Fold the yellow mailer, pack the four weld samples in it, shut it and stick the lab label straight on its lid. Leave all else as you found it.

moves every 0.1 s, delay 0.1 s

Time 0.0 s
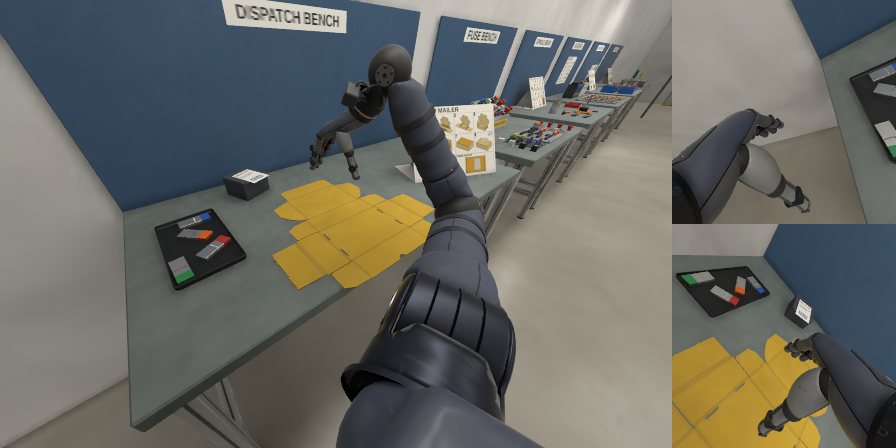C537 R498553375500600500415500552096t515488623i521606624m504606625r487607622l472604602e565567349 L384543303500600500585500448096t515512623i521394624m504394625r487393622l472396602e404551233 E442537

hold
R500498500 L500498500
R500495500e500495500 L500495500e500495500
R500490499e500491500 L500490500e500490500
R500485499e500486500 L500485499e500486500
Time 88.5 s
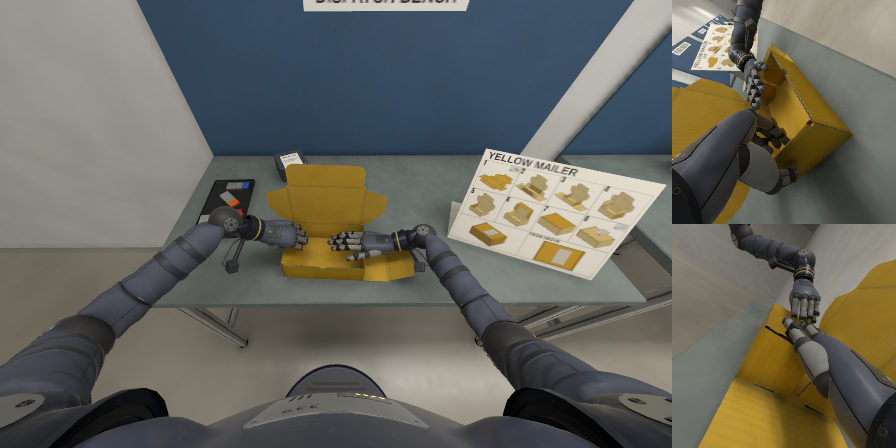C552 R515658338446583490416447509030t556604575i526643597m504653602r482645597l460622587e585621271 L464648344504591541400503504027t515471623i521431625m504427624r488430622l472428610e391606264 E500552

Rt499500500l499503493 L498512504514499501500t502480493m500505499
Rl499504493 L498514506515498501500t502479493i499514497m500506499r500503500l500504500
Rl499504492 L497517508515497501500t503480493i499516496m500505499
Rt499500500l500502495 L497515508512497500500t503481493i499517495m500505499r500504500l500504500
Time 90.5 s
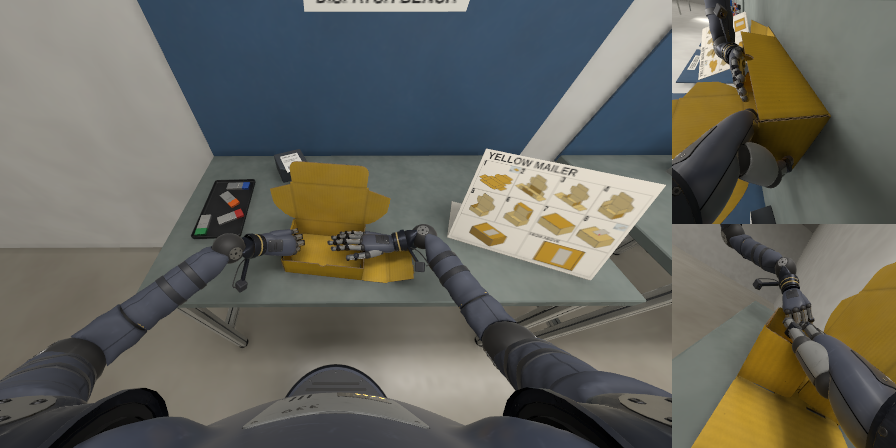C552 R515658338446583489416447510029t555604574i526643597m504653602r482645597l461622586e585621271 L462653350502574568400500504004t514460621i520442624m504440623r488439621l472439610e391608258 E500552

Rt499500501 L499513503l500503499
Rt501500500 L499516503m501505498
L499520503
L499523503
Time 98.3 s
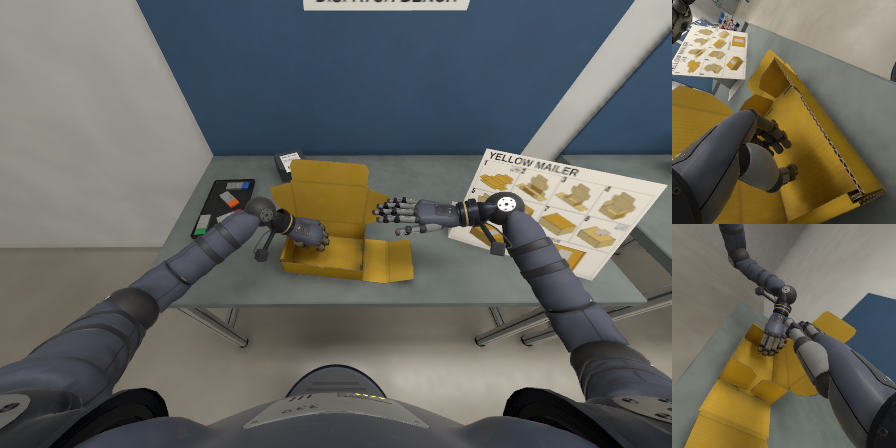C552 R544620335453588507413453513030t557603574i526643597m504653602r482645597l460623585e613607260 L481649344503597525401500511023t515472624i521435625m504434625r487434622l473432609e404606279 E500552

Rt509433540i496472522m500473518r503482515l504494507
Rt472414544i496473518m500466516r504469520l508488513
Rt441420526m500474510r503472515l509486513
Rt449449508i499489505m500484505l506491508
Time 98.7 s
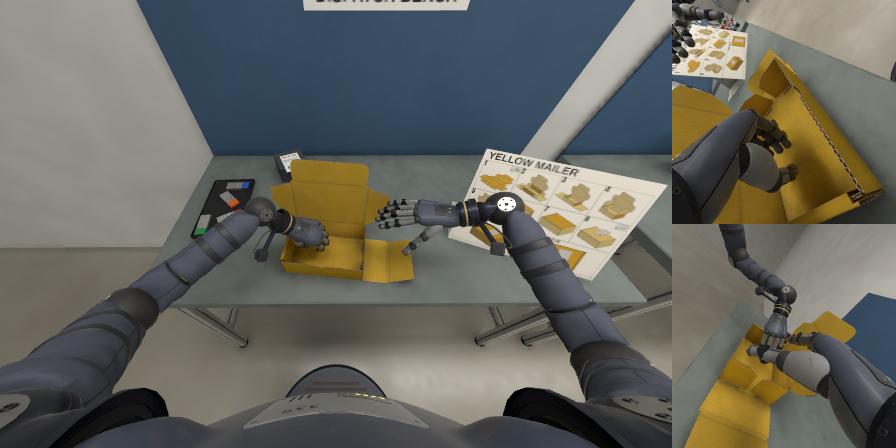C552 R544620335453588507413453513077t557525622i522614621m504620622r486619617l467615595e613607260 L481649344503597525401500511023t515472624i521435625m504434625r487434622l473432609e404606279 E500552

Rt475477499m500490502r501492503l503495504
Rt491491497l502496503
R503505500t495505500i500494502m500491500r501492501l502494504
R514520499500500501500t496508501i500488502m500487500r500487500l502490505
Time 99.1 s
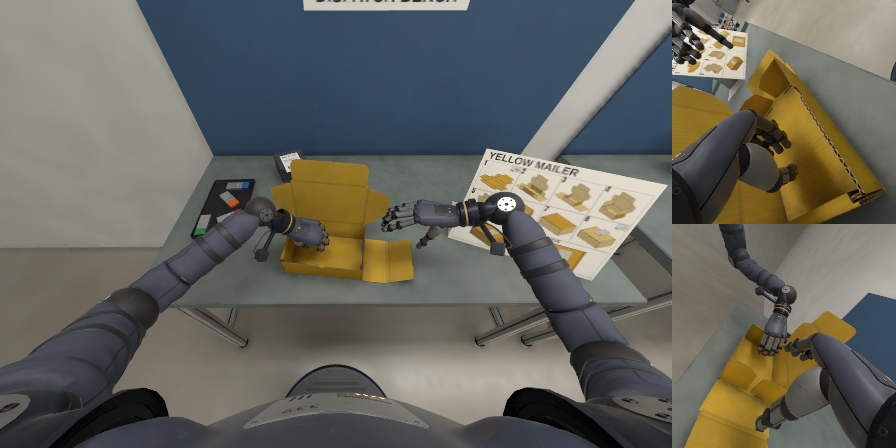C552 R545620336453588507413453513096t518490624i521606624m504607625r487607621l471605602e613607260 L481649344503597525401500511023t515472624i521435625m504434625r487434622l473432609e404606279 E500552

R523534498500500502500t498513501i500488501m500488500r500488500l501491504
R525541497501500502500t500513500i500490499m500488500r500489500l500492503
R522543497t500510500i500491499m500488500r500488500l500493503
R515545498500500500500t500511500i500489500m500488500r500488500l500488503
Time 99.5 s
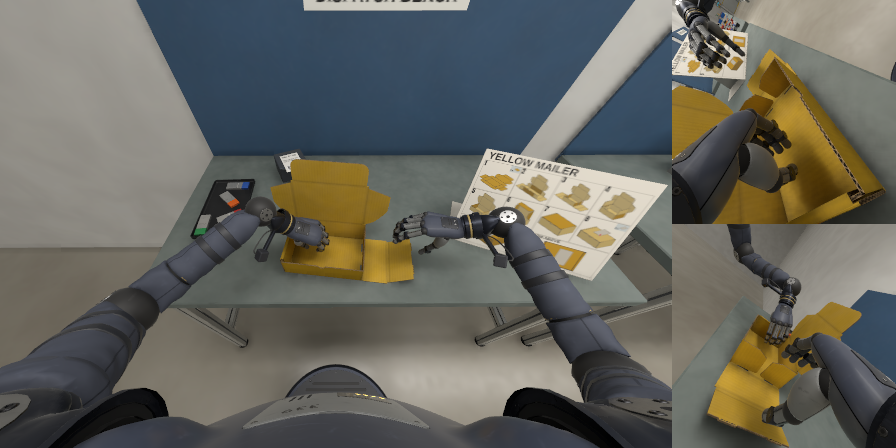C552 R554635335451587507414450512070t515505625i521591625m504591625r487591622l472594607e611611255 L481649344503597525401500511023t515472624i521435625m504434625r487434622l473432609e404606279 E500552

R508540499t500506500i500496500m500499500r500494500l500493502
R503523499500500500500t500499500i500499500m500499500r500499500l500496500
Rt500501500i500498500m500499500r500498500l500497500
Rt501516498i499490499m500493499 L500500499
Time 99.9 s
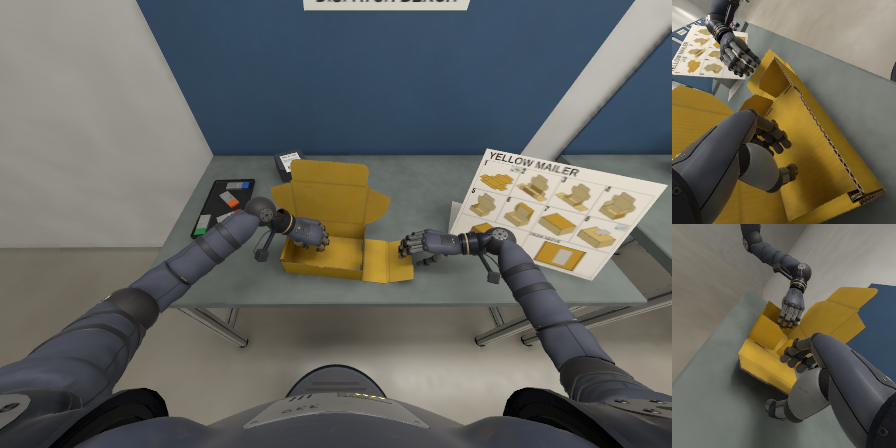C552 R557649334450587507414450512059t515511625i521584625m504585625r487583622l472585609e609613254 L481649344503597525401500511023t515472624i521435625m504434625r487434622l473432609e404606279 E500552

R500499500t500503500i500496500m500496500
hold
hold
R499499501
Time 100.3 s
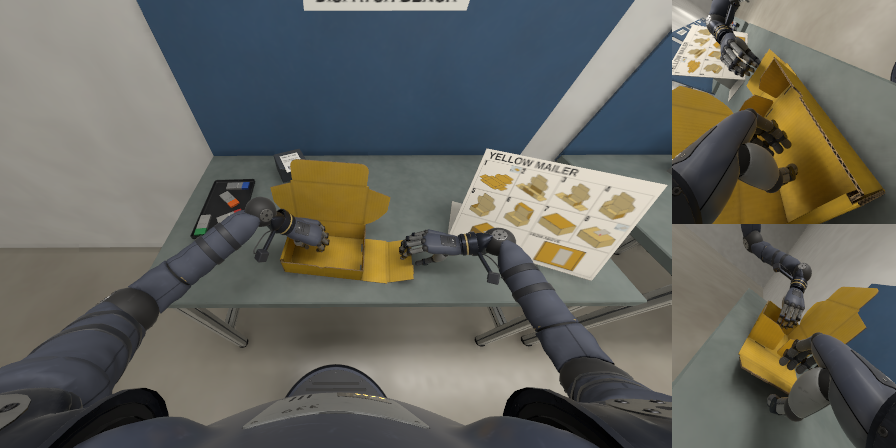C552 R557649334451587507414450512050t515515625i521579625m504580625r487581622l472582610e609613254 L481649344503597525401500511023t515472624i521435625m504434625r487434622l473432609e404606279 E500552

hold
hold
R500500500 L500514499
R498500501 L501526499
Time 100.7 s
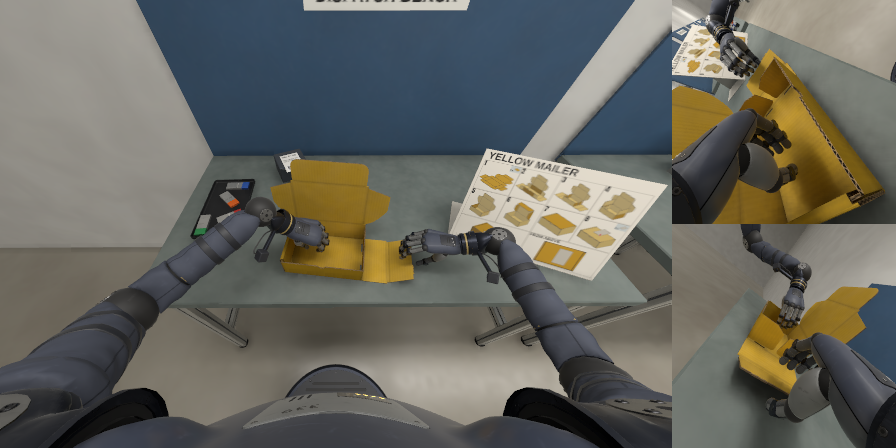C552 R557649335451587507414450512051t515514625i521580625m504580625r487581622l472582610e609613254 L481650344503597526401500511023t515472624i521435625m504434625r487434622l473432609e404607278 E500552

R489502502 L501524499
R479502502500500499500t500503500i500496500m500496500r500496500l500497500 L500514500
R477497502499500496500t500511500i500488500m500488500r500488500l500489500 L498510500
R481492503499500494500t500511500i500488500m500488500r500488500 Li500496501
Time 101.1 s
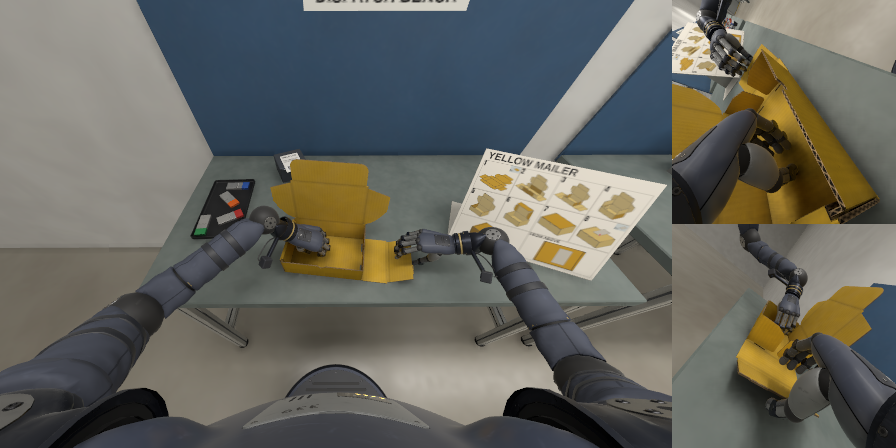C552 R551649335452587507413451512047t515515625i521577625m504578625r487578622l472580610e606614256 L482657344504597526401501511022t515472624i520437624m504434625r487434622l473432609e405609278 E500552

R490494503499500495500t500511500i500495500m500494500r500495500l500491500 Lt500495499i500499501m500501500
R497498502t500500499r500494500l500495500 Lt501490498i500502500m500503499
Rt501507498i500496499m500499499l500495500 Lt501486497i500504500m500504499
Rt502519494i499489497m500495498
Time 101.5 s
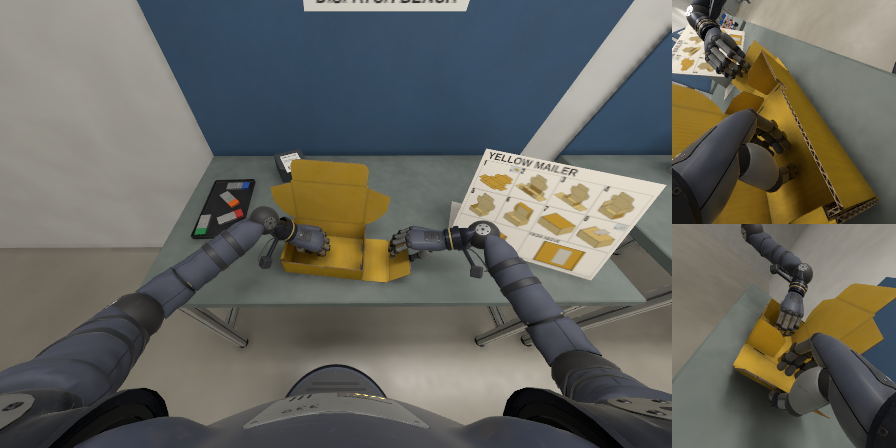C552 R547647336457590506411457513030t515524624i521569625m504569626r487567622l472569610e607614257 L482657344504597526401501511014t515466623i520438624m504436625r487434622l473432609e406609278 E500552

Rt503533487i499481494m500490496r500496500l501496500 Lt499509502i501496502m500498501
R498500502t503531487i499483495m500490497 L495509500i501494502
Rt502518492m500492498r500496500l500497500 Li501493503m500497501
Rt501506498i500492498m500497500r500496500l500496500 Li501494502
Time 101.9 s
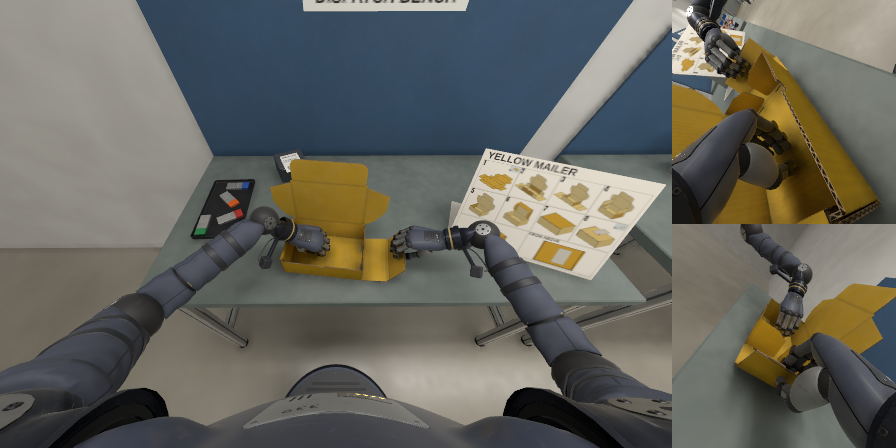C552 R547647336457590506411456513000t516545618i520558623m504560622r487562622l473564610e607614257 L482656344504596526401501511019t515470624i520437624m504435625r487434622l473432609e405609278 E500552

Rt500499501i500495499m500499501r500496500l500496500 L497510500i502494502
Rt500492503i500500501m500501501 Li502494502
R500501501t499489504i500503501m500503502 L498510500i502493502
Rt499493503i500502501m500501501r500497500l500497500
